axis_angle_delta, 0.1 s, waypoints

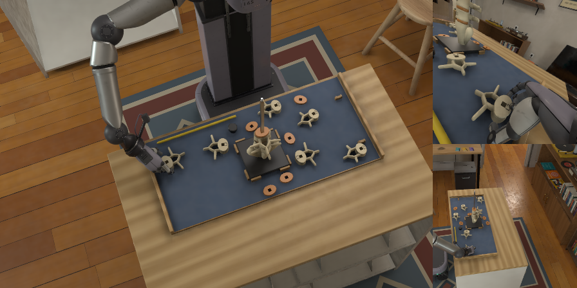R 394 -403 811, -11 43 -89, 97 24 0, 37, tips 12 5 95, 12 73 95, 5 36 62, -9 34 55. Base. Camera 1181 -386 2475, -43 8 -90, 33 94 -7

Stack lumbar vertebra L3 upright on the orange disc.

position: 0.0 0.0 0.0; rotation: 0.62 -0.31 0.72 0.6; gripper: 3.7; thumb: 0.0 0.0 0.0; index: 0.0 0.0 0.0; middle: 0.0 0.0 0.0; ring: 0.0 0.0 -0.1
base: 0.0 0.0 0.0
